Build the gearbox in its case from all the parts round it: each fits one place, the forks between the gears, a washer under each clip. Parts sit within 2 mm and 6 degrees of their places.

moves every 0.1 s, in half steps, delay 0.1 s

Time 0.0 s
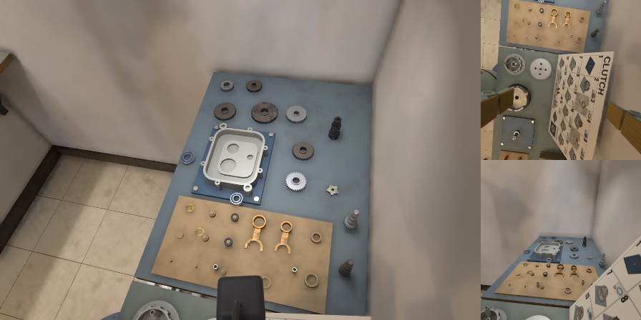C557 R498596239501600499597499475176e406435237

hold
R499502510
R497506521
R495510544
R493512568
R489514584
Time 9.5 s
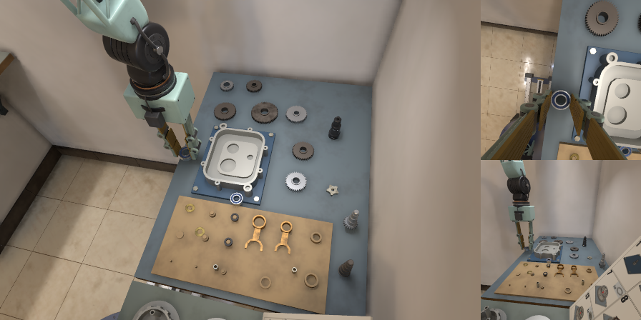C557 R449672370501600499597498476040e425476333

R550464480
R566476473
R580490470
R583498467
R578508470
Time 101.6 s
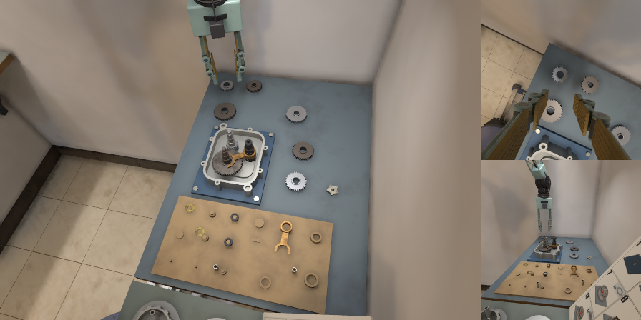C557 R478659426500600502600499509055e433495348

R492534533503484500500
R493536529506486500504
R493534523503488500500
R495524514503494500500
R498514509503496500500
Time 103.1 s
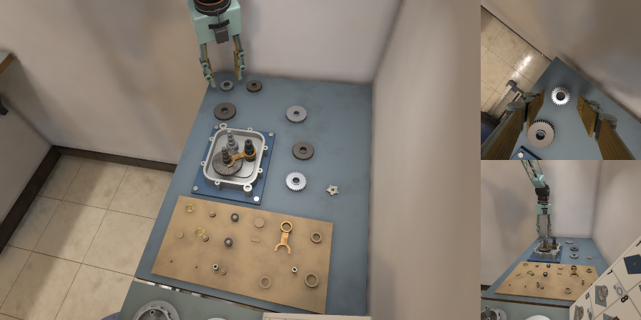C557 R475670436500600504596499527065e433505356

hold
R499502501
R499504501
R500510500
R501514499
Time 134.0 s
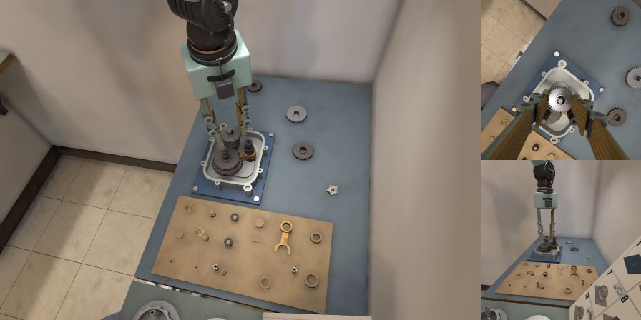C557 R482655372501600499596499527049e438473321

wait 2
R497500500
R499502501
R500504500
R500504500
R500504500
R500504500
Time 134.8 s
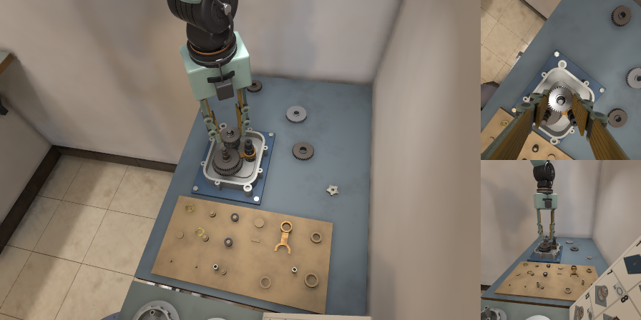C557 R482656372501600499596499527049e438474321

R500504500
R500502500
R501502501
hold
hold
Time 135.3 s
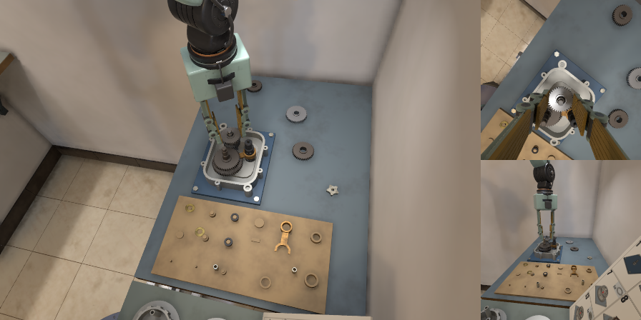C557 R482657372501600499596499527049e438474322

hold
R500500500
R499502499
R499508499
R500510500
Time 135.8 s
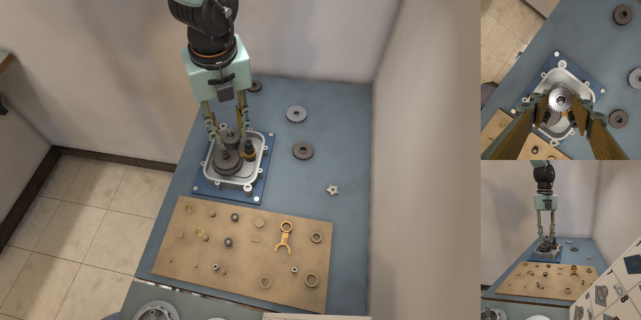C557 R482658372501600499596499527049e439474322

R500510500
R497508500
R499508501
R500506500
hold
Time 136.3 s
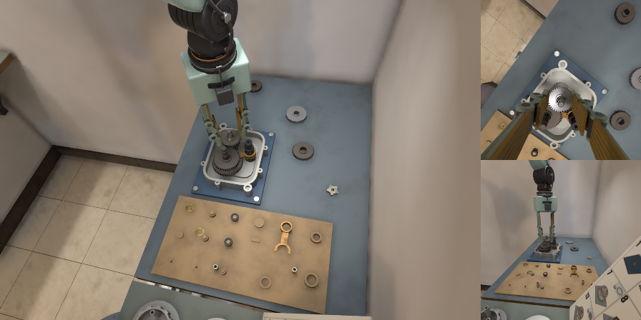C557 R481660372501600499596499527049e439476323

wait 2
R500502500
R500500500500500500515
R500498500
R500498500500500500510
hold
R500498500
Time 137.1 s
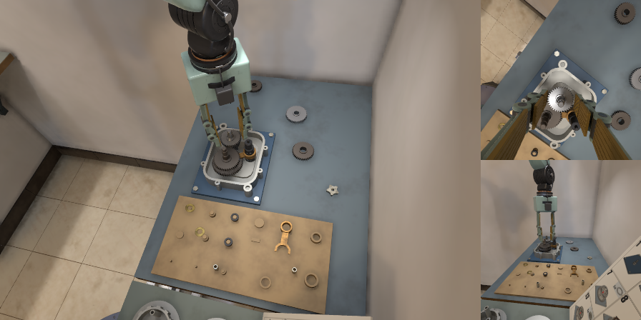C557 R481659372501600499596499527065e439475323

R501490501
R501480501
R501468501
R501462499
R501462499
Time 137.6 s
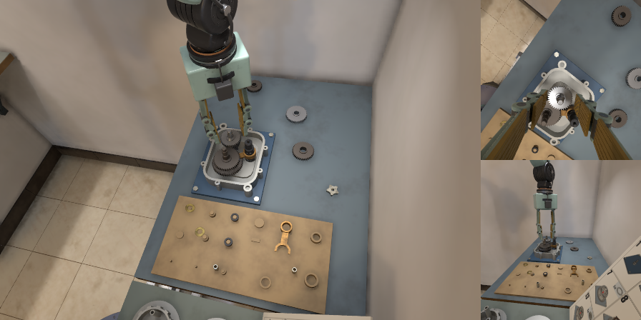C557 R482655373501600499596499527059e438473321

R500470500
R499484499
hold
R500500500
hold
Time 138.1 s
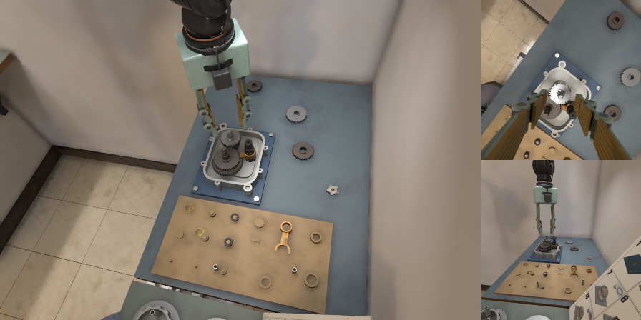C557 R482649372501600499596499527059e435469317

R501500501
R507502501500504500500
R517504502500510500500
R533502500500520500500
R545500497500526500504
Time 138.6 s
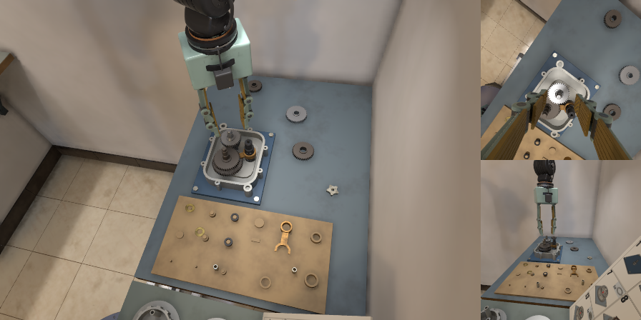C557 R483649373501600499597499524059e436470318

R552500498500530500500
R554504500500532500500
R557506500501534499500
R559508497500534497500
R562514496500534497500
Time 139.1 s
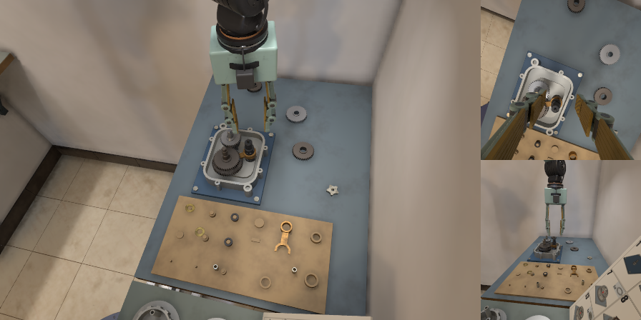C557 R497650372500600499600500495063e444474317

R564520498501532499505
R563524495501532499500
R564524498500532497500
R562532502500532497500
R560542502500530497500
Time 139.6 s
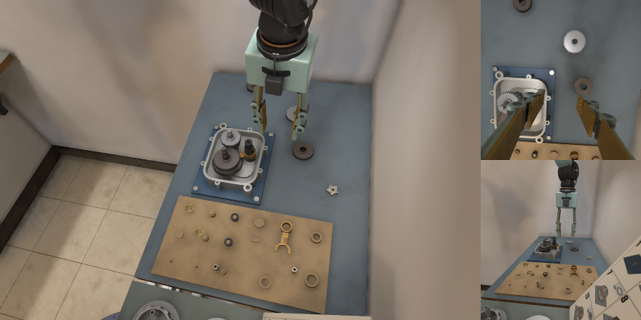C557 R514655370499600499593500464068e455483317

R552550501500528497500
R543554500501526496500
R534554498501520496500
R524548497501514496500
R513536498503508497500
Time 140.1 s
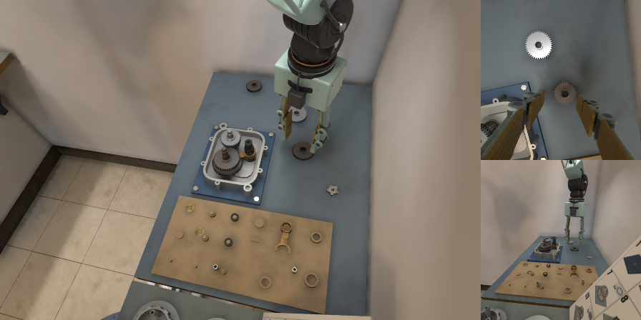C557 R527668370499600498582500442068e467495321

R504528498
R501522499
R499520499500500497500
R499514499
R500508500
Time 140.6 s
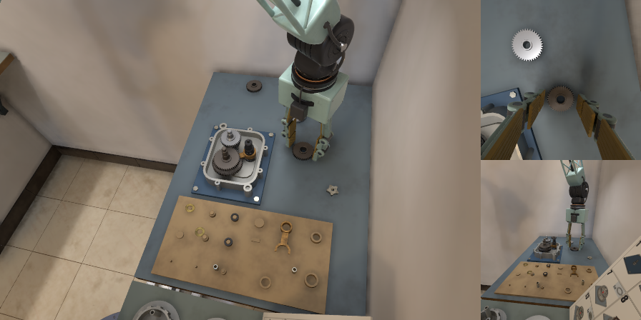C557 R528676370500600499579499439068e470500322

hold
R500502500
hold
hold
R500500500500500500491
hold
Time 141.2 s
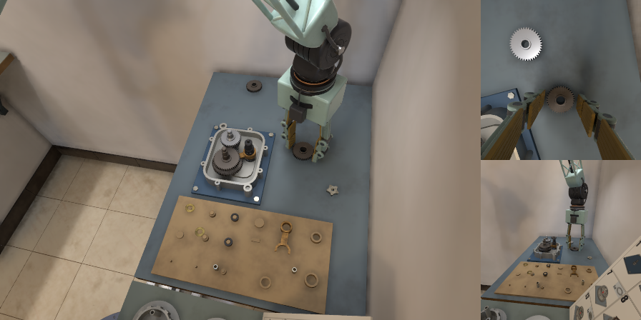C557 R528677370500600499579499439068e470501322

hold
hold
R500500500500500500483
hold
hold
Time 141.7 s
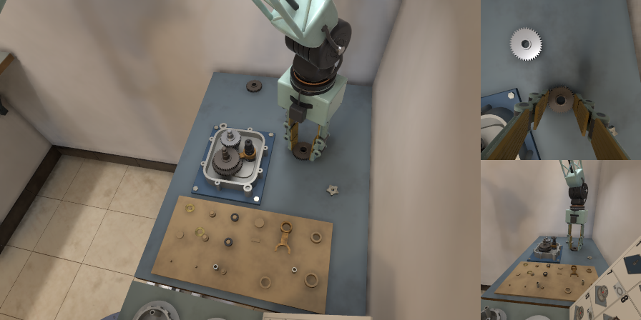C557 R528677370500600499579499439053e470501322

hold
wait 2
R500492500
R500482500
R496466499
R490452496
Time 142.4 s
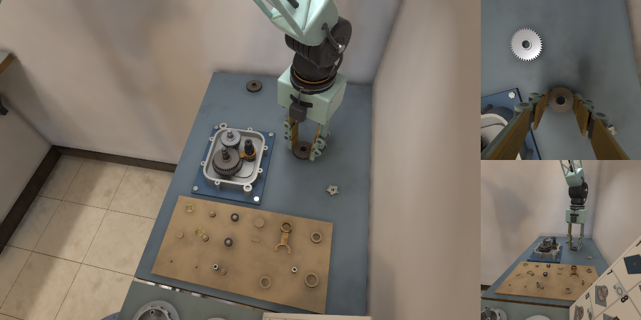C557 R528675370501600499579499439053e469499322

R477436490
R461430487
R450424487
R441426491
R433436488497498503500
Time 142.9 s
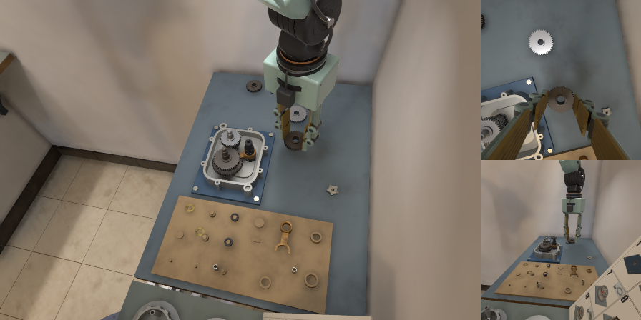C557 R521659367502600500579498439053e460485316

R424452486496496504500
R420466482
R415478481499498504500
R418490478
R421498481
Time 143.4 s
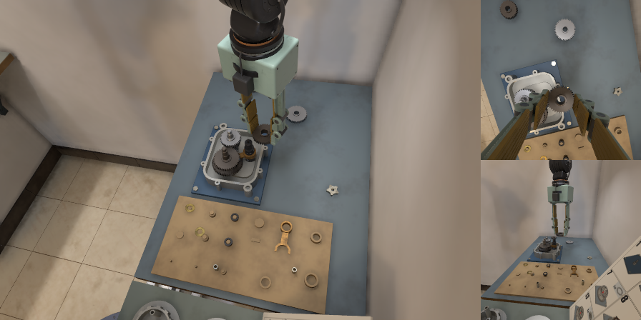C557 R500647363502600499580498441053e445471311

R425504482
R430504486
R443504489
R460504491
R478502494
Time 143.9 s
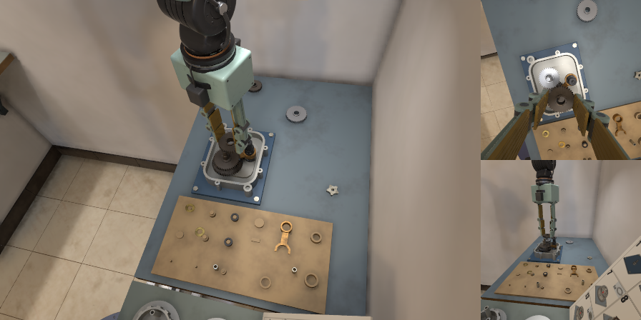C557 R481647359502600499580498441052e435465310

R490502499
hold
hold
hold
R500500500
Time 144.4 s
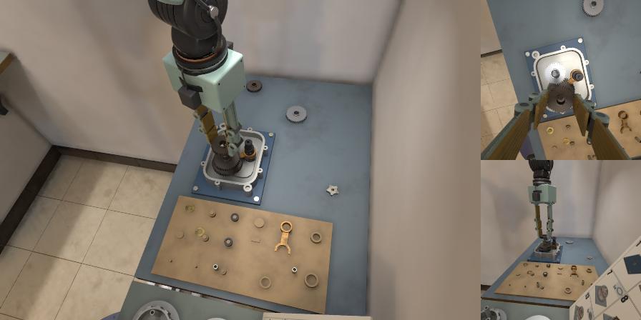C557 R478648358500600499581499441053e434465311

R500504500
R500508500
R500512500
R500516500
R500520500
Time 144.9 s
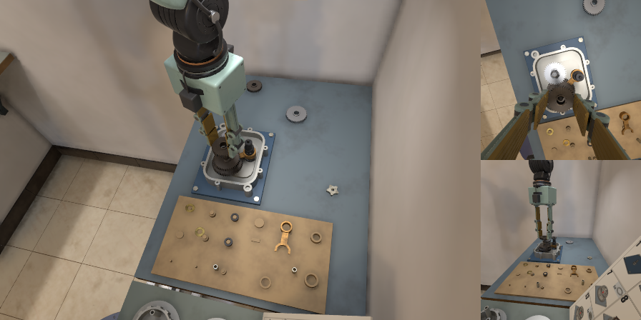C557 R478650358500600499581499441052e435466311

R499520499
R499518499
R500512500
R500506500
hold
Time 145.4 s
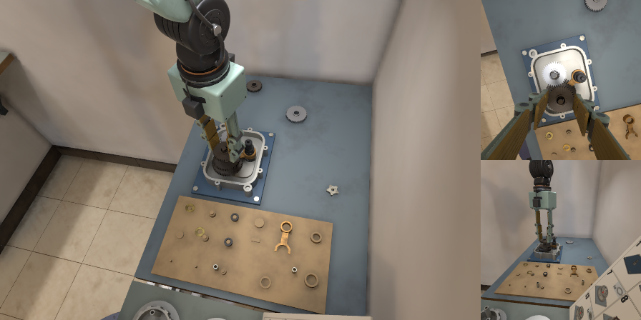C557 R478655358500600499581499441052e437469314

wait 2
R500500500
R501502501
R501504501
R500504500
R500504500
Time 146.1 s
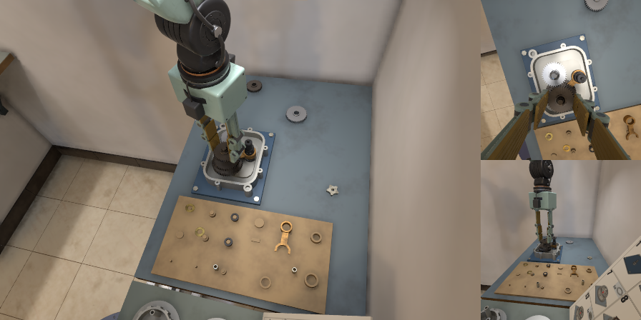C557 R478656358500600499581499441053e438469315

R500504500
R500504500
R501506501
hold
R503502500
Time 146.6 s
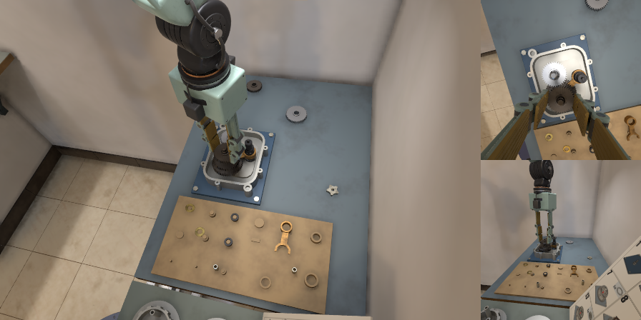C557 R478657358500600499581499441053e438470315

hold
hold
R500500500
hold
hold
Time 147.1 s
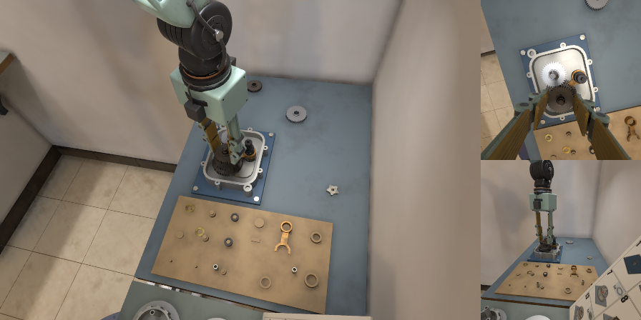C557 R478657358500600499581499441053e439470315

R500502500
R500504500
R500508500
R500510503
R500510503
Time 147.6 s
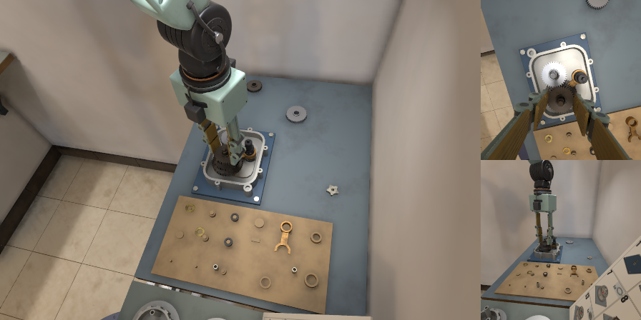C557 R478658358500600499581499441053e439471316

R499510501
R500508500
hold
hold
hold
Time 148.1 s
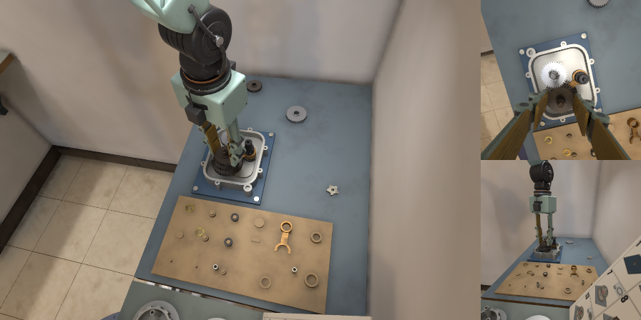C557 R478660358500600498581499441053e440472317

hold
R499504501
R499500501500498500515
hold
R500500500501500499509
R500498500
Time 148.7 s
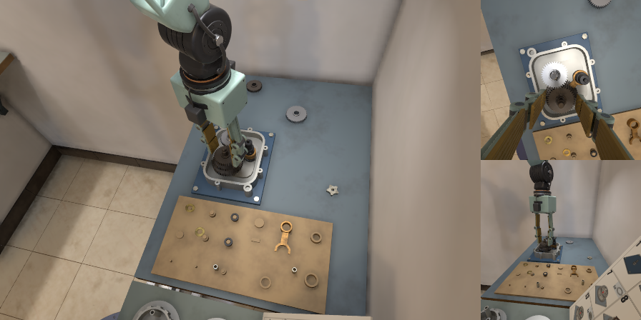C557 R478660358500600498581499441068e439472317

hold
hold
R500498500
R500492500
R500482500
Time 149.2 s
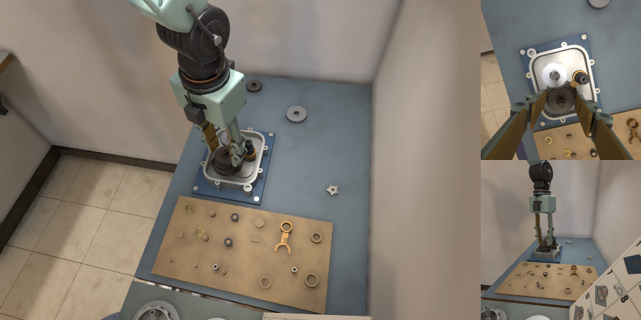C557 R478659358501600499581499441062e439471317

R501470499
R501462499
R503460500
R501466501
R501482501
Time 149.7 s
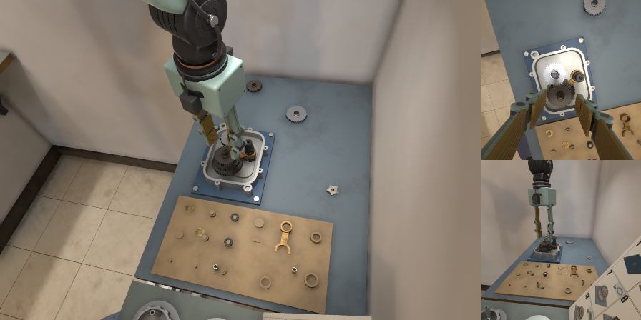C557 R478650358501600499581499441062e435466312

hold
hold
R508502491499498501500
R517502478500494500494
R530502460500490500500
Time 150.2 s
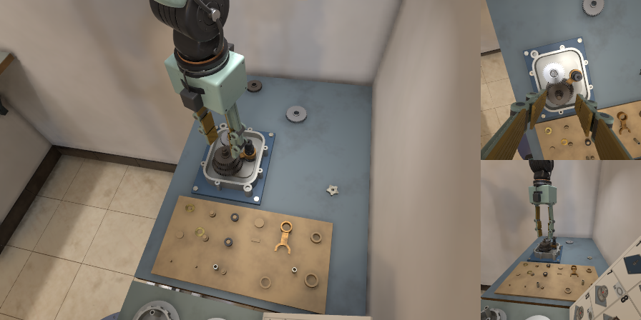C557 R480649357500600498582499442062e435465311

R541502442500486500490
R553508432500484500500
R558514429500484500496
R557522433499484499500
R556528434499482499497
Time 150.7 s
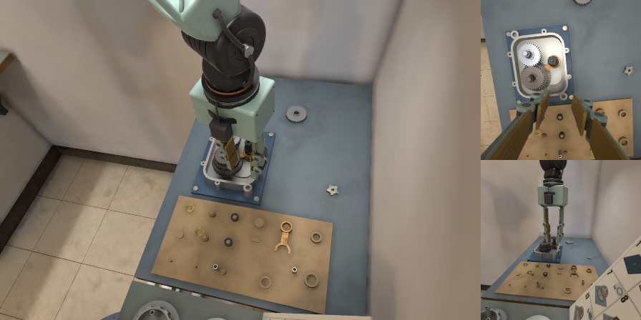C557 R492651341500600500589500454047e444465302

R554534436497482497500
R556534434497482497500
R553534437497482497500
R549534439497482497495
R540536450497488497500
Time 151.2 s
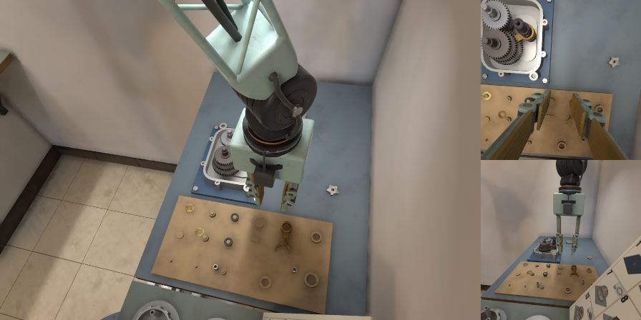C557 R507660324499600499595500470040e458471295

R530534460500492497500
R520534475
R515534486
R507532495497500497500
R503528497
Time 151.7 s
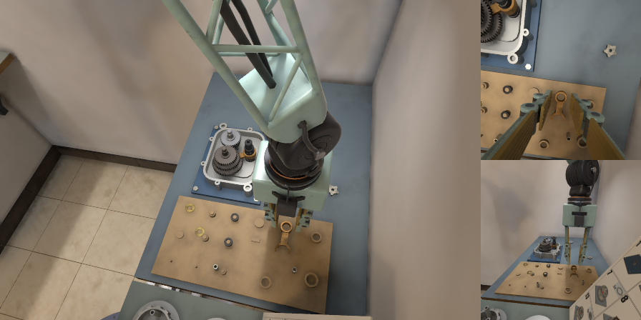C557 R514669316500600500597500475040e468477291

R500524500
R499518499
R499514499
R499508499
R500504500
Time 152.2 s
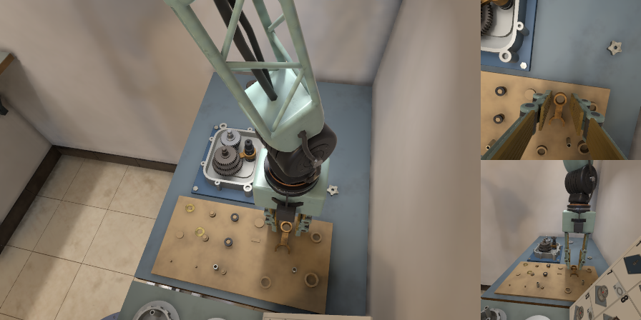C557 R514675316501600499597499475040e471481294

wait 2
R500500500500500500491
R499500499
hold
R500498500
hold
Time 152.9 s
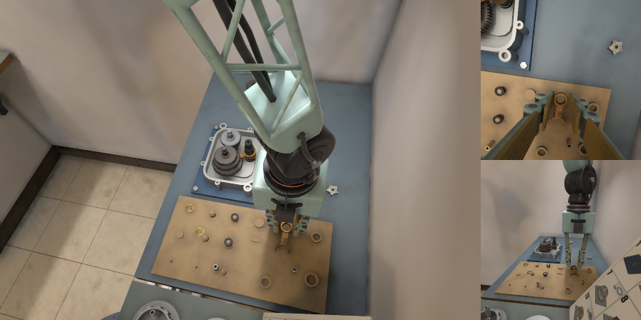C557 R513675316501600499597499475031e471482294

hold
R500500500500500500484
hold
hold
hold
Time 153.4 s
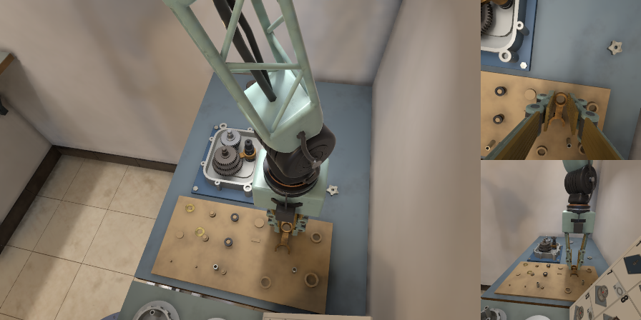C557 R513675316501600499597499475026e471482294

hold
hold
R500494500
R500486500
R497474500500504500500
R499464501500508500500
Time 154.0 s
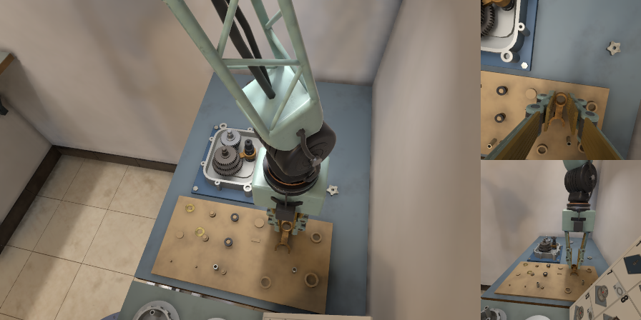C557 R513673316501600499597499475026e470481293

R498458506500516500500
R499458510499522501500
R499458513499528501500
R498454514499532501500
R495456514500534500500
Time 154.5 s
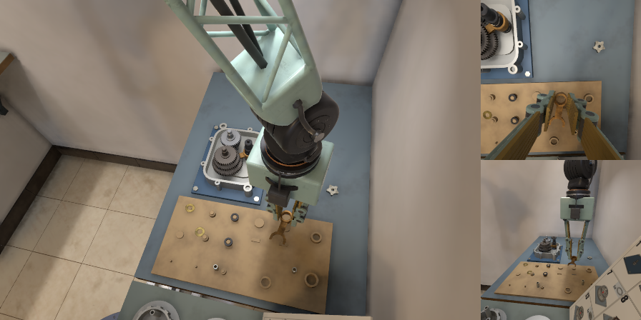C557 R513663317501600499591499459026e463474291

R494458516500534500500
R493462517501532501500
R491468519500532503500
R490478523501534501500
R489484528500534500500
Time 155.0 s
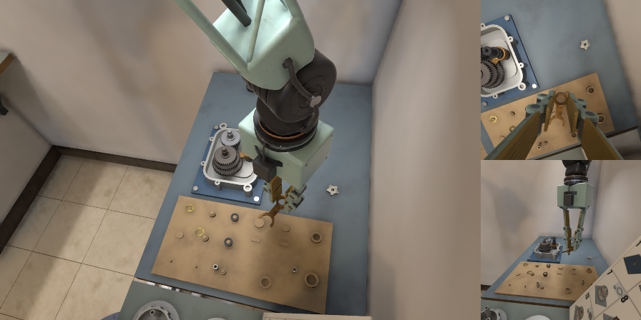C557 R510651322500600498572499430026e456467290

R488490529500532500500
R488494532500532500500
R485494535501532501500
R484492536501532501500
R485494535501534501500
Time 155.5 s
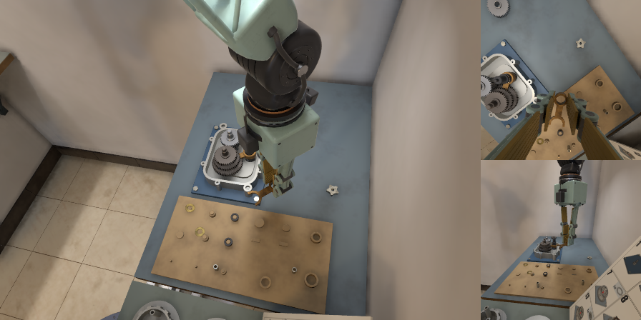C557 R507649330500600498549498413026e452466294

R485496535501534501500
R485494532501532501500
R486492531500532500500
R488492532500534500500
R486494533501534501500
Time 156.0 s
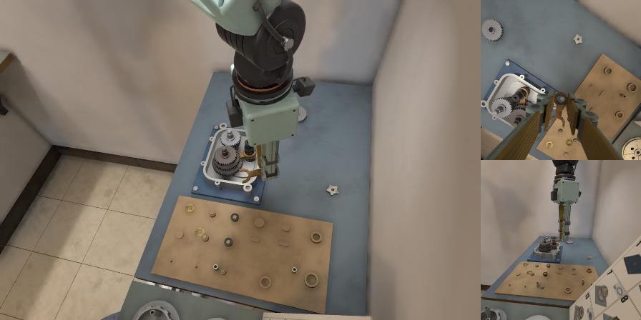C557 R502647339499600498516498401026e448466298

R486496533501532501500
R486496533503532500500
R485500535501534499500
R485502532500534500500
R485504532501532501500
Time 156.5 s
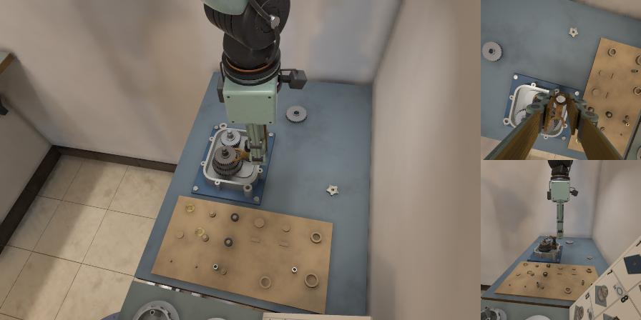C557 R498646349499600499484499401026e445467303

R488504532501532501500
R488504532501532501500
R485504532501532501500
R483502528503532500500
R483500525501528499500
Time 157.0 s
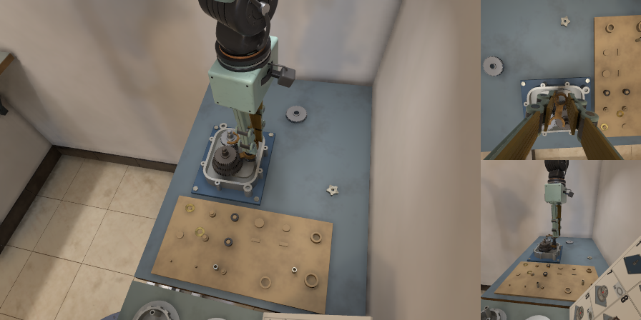C557 R494648357498600499458498409026e443469309

R486500525500520500500
R490502523501512501500
R494504516
R498502509
R499500504
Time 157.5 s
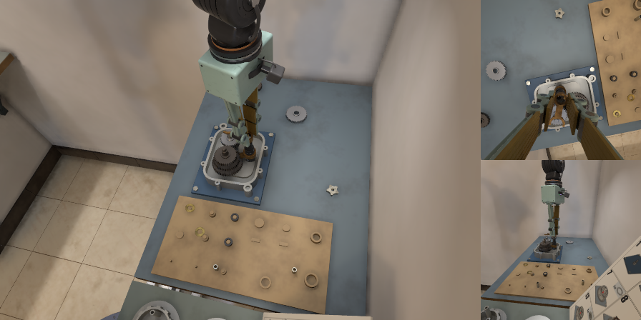C557 R490648363498600500443499418026e442470312

R499500501500500500500
hold
hold
R501502499
R503502500
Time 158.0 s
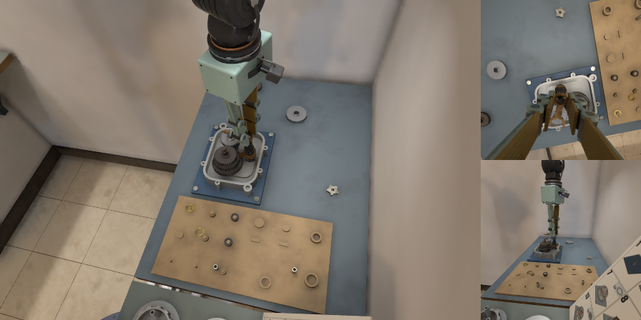C557 R490648363498600500443499418026e441470312

R501506501
R500508500
R500510500
R501508499
R500506500
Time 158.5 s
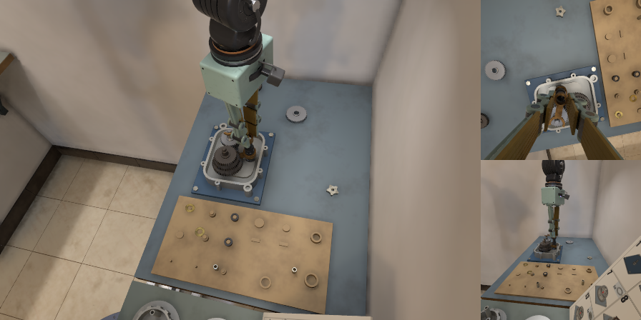C557 R491650363498600500443499418026e442471313

R500504500
hold
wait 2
R501500501
R501502501
R500504500
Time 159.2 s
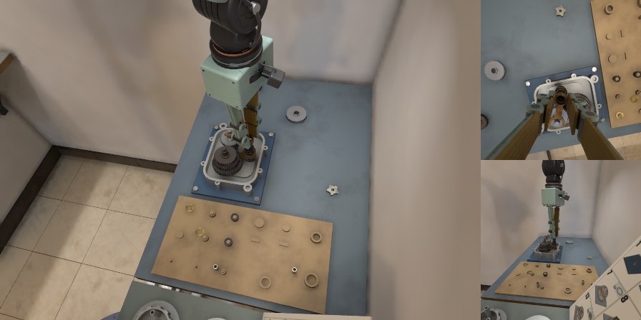C557 R491651363498600500443499418026e443471314

R499504499
R499506499
R500506500
R500506500
R500504500
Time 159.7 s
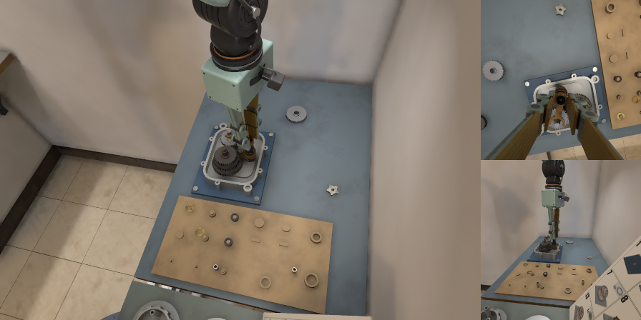C557 R491653363498600500443499418026e443472314

hold
R500502500
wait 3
R499502501
hold
R500506500
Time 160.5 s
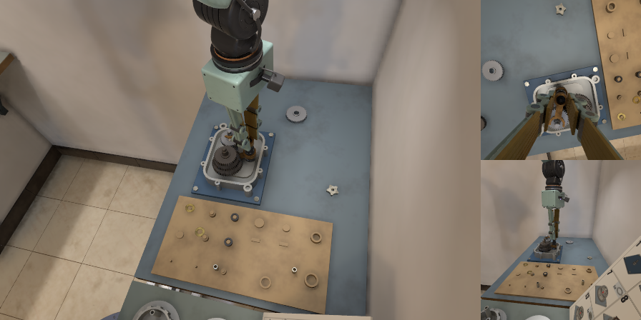C557 R491653363498600500443499418026e444473315

R501508499
R500510500
R500508500
R500506500
R500504500
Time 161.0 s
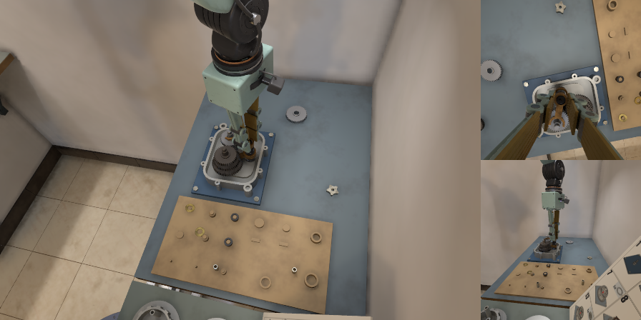C557 R491655363498600500443499418026e445474316

R500502500
hold
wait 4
R500502500
hold
R500504500
